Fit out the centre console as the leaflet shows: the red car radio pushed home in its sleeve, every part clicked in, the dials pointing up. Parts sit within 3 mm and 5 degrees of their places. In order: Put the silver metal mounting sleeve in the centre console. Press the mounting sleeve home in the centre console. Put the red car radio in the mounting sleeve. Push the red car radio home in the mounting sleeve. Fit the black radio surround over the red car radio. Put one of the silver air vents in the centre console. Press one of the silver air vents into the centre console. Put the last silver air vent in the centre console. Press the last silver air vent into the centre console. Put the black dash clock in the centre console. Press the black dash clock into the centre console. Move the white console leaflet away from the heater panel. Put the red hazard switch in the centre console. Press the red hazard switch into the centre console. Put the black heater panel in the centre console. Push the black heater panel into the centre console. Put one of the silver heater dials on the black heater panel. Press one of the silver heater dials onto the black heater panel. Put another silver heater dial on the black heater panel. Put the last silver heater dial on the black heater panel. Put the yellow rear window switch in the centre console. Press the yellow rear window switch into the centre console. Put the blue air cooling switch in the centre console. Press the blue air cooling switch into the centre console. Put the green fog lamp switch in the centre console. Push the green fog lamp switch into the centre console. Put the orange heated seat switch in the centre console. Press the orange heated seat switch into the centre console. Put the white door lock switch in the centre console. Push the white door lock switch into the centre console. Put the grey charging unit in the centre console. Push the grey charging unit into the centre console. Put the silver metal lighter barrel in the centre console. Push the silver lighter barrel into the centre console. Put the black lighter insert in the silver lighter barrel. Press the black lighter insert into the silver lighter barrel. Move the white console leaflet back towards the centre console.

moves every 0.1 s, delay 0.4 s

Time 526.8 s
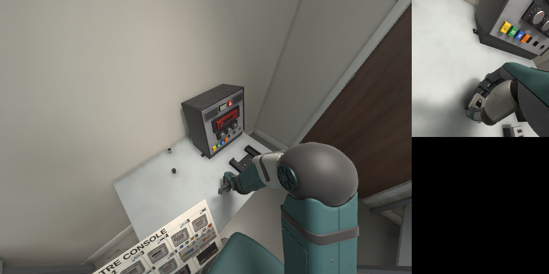C547 R524689327494599487493513599028t514523624i522566626m504566626e539551276 E542548

R500496501i499500500
R500490501
R500485502
R501485502
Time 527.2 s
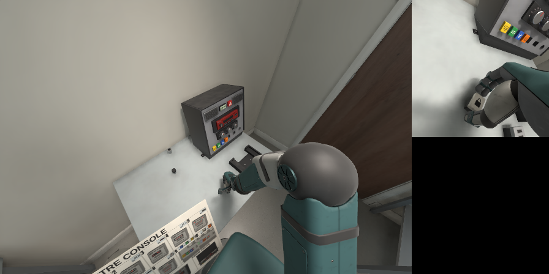C547 R524689327494599487493513599046t515516624i522576626m504577626e539551276 E542548

R502485503m501500500
R502485502
R501488502
R501494501500500500500
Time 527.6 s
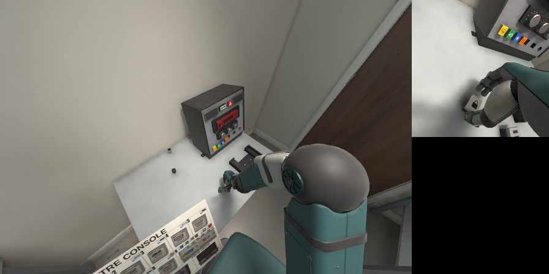C547 R524685328494599487493513599045t515517624i521577626m504577626e539548273 E542548

hold
hold
hold
R478491505500494500500t500502500i500497499m500499499
